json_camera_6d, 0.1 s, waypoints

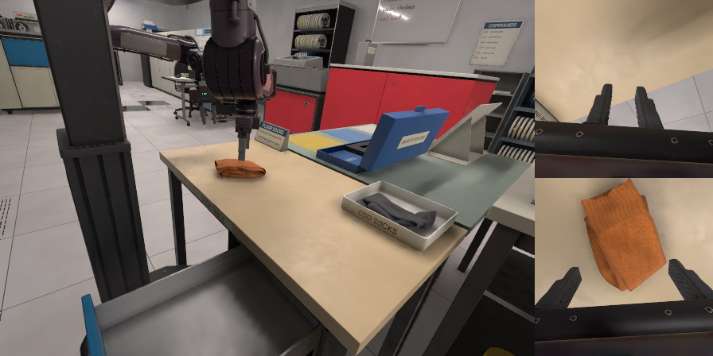R -76 -90 819, -8 91 41, 4 -41 91, 110. L -223 -221 962, 1 85 52, -100 5 -5, 28. Base. Camera 530, 8 -90 -42
{"right": {"position": [-0.076, -0.090, 0.819], "rotation": [-0.996, -0.092, 0.000, 0.038, -0.413, 0.910], "gripper": 0.110}, "left": {"position": [-0.223, -0.221, 0.962], "rotation": [0.071, 0.518, -0.852, -0.997, 0.048, -0.054], "gripper": 0.028}, "base": [0.000, 0.000, 0.000]}

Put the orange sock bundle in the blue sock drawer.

{"right": {"position": [-0.093, -0.059, 0.836], "rotation": [-0.994, -0.102, 0.024, 0.064, -0.413, 0.908], "gripper": 0.109}, "left": {"position": [-0.222, -0.222, 0.962], "rotation": [0.071, 0.518, -0.852, -0.997, 0.048, -0.054], "gripper": 0.028}, "base": [0.000, 0.000, 0.000]}
